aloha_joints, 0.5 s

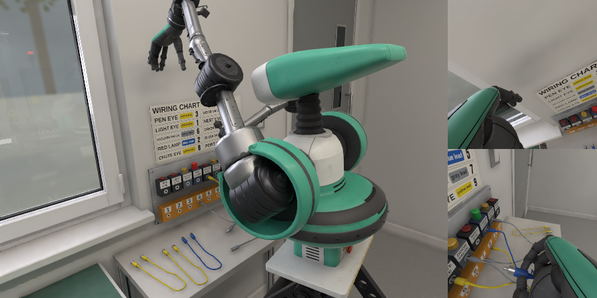R joints 126 42 -122 125 -100 106 13, 428 -228 283, 52 -9 -85, -28 -96 -7, 1, tips 17 34 106, 19 57 108, 6 45 62, -10 43 56, -22 41 51. L joints 142 -15 -83 11 -92 100 -153, 515 -20 690, 3 0 -100, -100 0 -3, 96, tips 15 12 123, 21 -106 124, 4 -106 125, -13 -107 122, -28 -104 102. Torso joints 319. Base. Camera -227 649 666, 60 -75 -27, -79 -61 -5
[2.476, -0.270, -1.453, 0.190, -1.607, 1.745, -2.676, 1.00, 0.015, 0.012, 0.123, 0.021, -0.106, 0.124, 0.004, -0.106, 0.125, -0.013, -0.107, 0.122, -0.028, -0.104, 0.102, 2.203, 0.726, -2.135, 2.189, -1.747, 1.843, 0.229, 0.01, 0.017, 0.034, 0.106, 0.019, 0.057, 0.108, 0.006, 0.045, 0.062, -0.010, 0.043, 0.056, -0.022, 0.041, 0.051, 0.319, 0.000, 0.000, 0.000]

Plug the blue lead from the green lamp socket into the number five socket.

[2.476, -0.270, -1.453, 0.190, -1.607, 1.745, -2.675, 1.00, 0.015, 0.012, 0.123, 0.021, -0.106, 0.124, 0.004, -0.106, 0.125, -0.013, -0.107, 0.122, -0.028, -0.104, 0.102, 2.078, 0.580, -2.140, 2.075, -1.819, 1.763, 0.250, 0.00, 0.019, 0.049, 0.099, 0.021, 0.044, 0.100, 0.006, 0.045, 0.062, -0.011, 0.042, 0.056, -0.021, 0.041, 0.052, 0.319, 0.000, 0.000, 0.000]
